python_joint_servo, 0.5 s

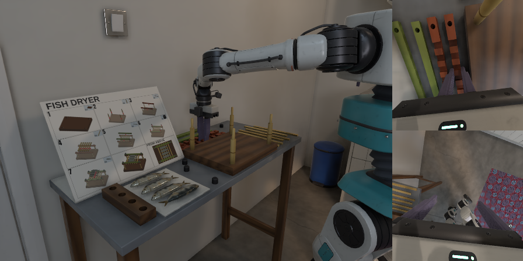R joints 102 66 -78 126 -73 105 -68, 340 -271 263, 0 0 -100, -77 -64 0, 128. L joints 79 48 -97 61 91 -73 -45, 552 411 14, 1 0 -100, -85 -52 0, 21. Torso joints 380. Base. Camera -481 731 412, 92 -25 -31, -27 -96 0
right.servo_j([1.775, 1.159, -1.368, 2.196, -1.268, 1.832, -1.183])
right.gripper.move(0.128)
left.servo_j([1.378, 0.842, -1.692, 1.070, 1.586, -1.270, -0.790])
left.gripper.move(0.021)
torso.move(0.380)
base.move(0.000, 0.000, 0.000)

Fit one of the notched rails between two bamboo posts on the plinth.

right.servo_j([1.778, 1.159, -1.366, 2.194, -1.265, 1.834, -1.183])
left.servo_j([1.497, 0.937, -1.675, 1.243, 1.584, -1.396, -0.717])
left.gripper.move(0.000)
torso.move(0.379)
